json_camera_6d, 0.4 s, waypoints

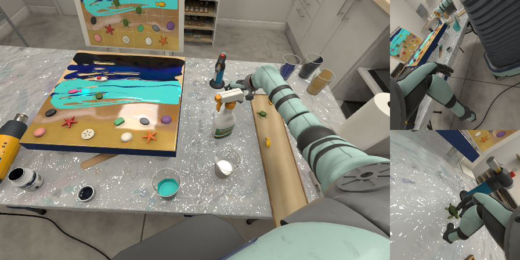R 163 -138 822, -5 56 83, -68 -63 38, 23, tips 13 15 90, 13 64 91, 5 36 62. L -587 346 347, 1 60 80, -66 61 -45, 81, tips 13 16 100, 18 -95 101, 3 -95 102. Base. Head -25 50. Camera 610, 5 -56 -83
{"right": {"position": [0.163, -0.138, 0.822], "rotation": [-0.731, 0.541, -0.415, -0.680, -0.626, 0.382], "gripper": 0.023, "thumb": [0.013, 0.015, 0.090], "index": [0.013, 0.064, 0.091], "middle": [0.005, 0.036, 0.062]}, "left": {"position": [-0.587, 0.346, 0.347], "rotation": [0.755, 0.521, -0.398, -0.655, 0.607, -0.449], "gripper": 0.081, "thumb": [0.013, 0.016, 0.100], "index": [0.018, -0.095, 0.101], "middle": [0.003, -0.095, 0.102]}, "base": [0.000, 0.000, 0.000], "head": [-0.435, 0.874]}

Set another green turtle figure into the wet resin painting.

{"right": {"position": [0.140, -0.151, 0.834], "rotation": [-0.833, 0.433, -0.345, -0.552, -0.706, 0.443], "gripper": 0.020, "thumb": [0.013, 0.016, 0.090], "index": [0.014, 0.064, 0.091], "middle": [0.005, 0.036, 0.063]}, "left": {"position": [-0.586, 0.346, 0.347], "rotation": [0.755, 0.521, -0.398, -0.655, 0.608, -0.449], "gripper": 0.081, "thumb": [0.013, 0.017, 0.100], "index": [0.018, -0.095, 0.101], "middle": [0.003, -0.095, 0.102]}, "base": [0.000, 0.000, 0.000], "head": [-0.432, 0.873]}
